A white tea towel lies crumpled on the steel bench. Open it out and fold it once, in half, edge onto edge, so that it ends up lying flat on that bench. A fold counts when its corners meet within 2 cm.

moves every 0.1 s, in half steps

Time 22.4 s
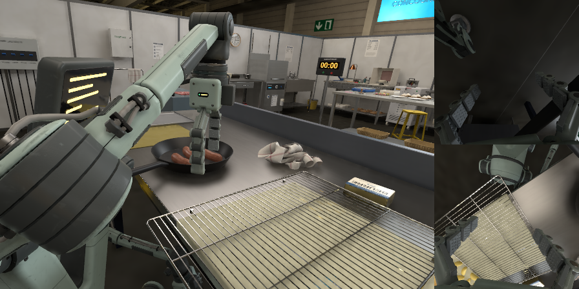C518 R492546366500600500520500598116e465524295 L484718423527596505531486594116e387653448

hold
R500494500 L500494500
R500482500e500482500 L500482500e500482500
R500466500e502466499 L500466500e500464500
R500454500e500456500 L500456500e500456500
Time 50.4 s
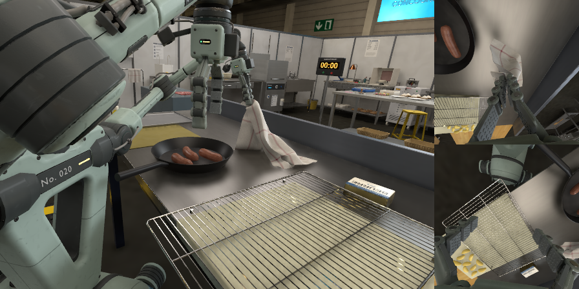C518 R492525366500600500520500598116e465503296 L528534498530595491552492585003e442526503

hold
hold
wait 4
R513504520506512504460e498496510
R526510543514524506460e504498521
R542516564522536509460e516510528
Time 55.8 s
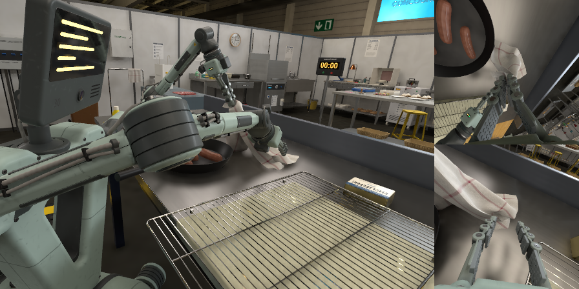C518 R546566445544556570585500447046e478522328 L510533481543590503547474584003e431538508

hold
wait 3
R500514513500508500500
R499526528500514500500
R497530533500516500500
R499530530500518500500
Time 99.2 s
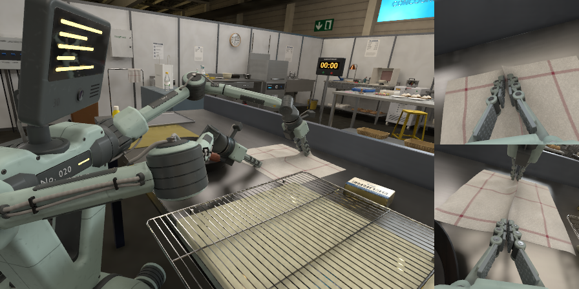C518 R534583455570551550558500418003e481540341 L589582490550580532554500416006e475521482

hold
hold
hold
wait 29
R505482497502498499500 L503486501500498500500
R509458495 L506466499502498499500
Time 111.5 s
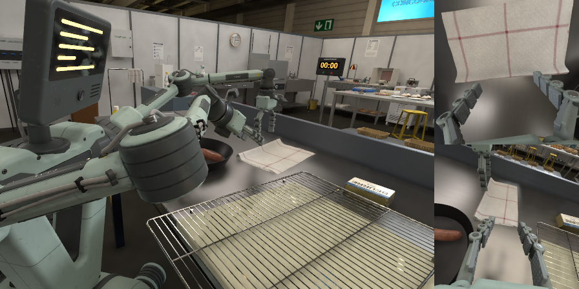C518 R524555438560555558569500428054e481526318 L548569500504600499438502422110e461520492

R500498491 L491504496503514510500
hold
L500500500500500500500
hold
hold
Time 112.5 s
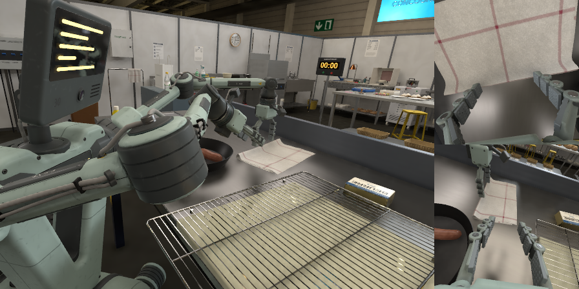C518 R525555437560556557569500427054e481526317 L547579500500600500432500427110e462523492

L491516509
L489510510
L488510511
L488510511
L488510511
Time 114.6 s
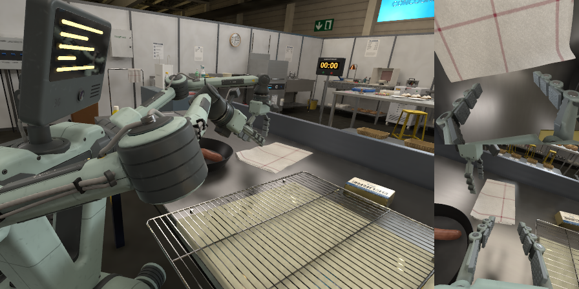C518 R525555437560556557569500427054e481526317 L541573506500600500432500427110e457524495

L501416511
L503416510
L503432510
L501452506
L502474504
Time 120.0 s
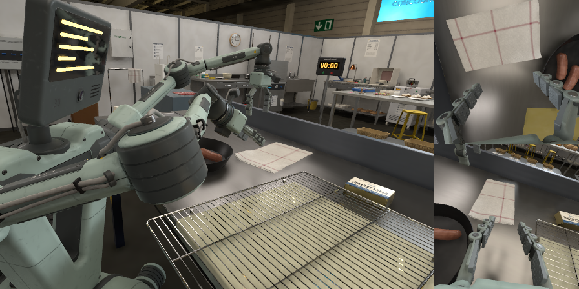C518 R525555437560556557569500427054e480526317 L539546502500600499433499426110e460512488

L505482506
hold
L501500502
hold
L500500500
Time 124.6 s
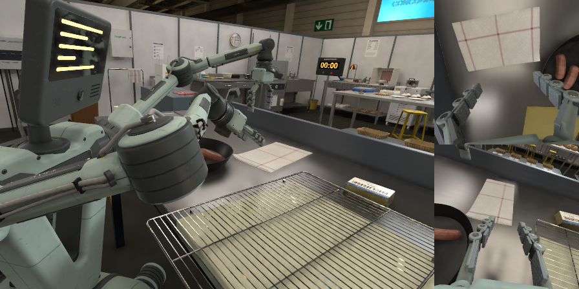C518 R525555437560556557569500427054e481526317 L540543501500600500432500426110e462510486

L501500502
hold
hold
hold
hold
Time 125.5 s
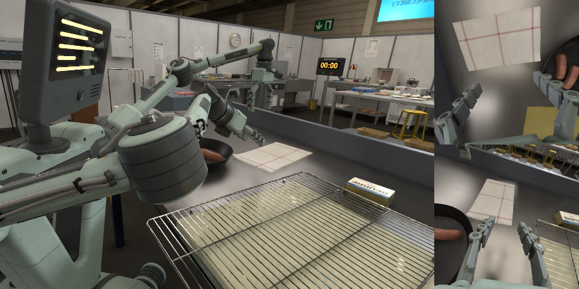C518 R525555437560556557569500427054e481526317 L540543502500600500433500426110e462510485

done
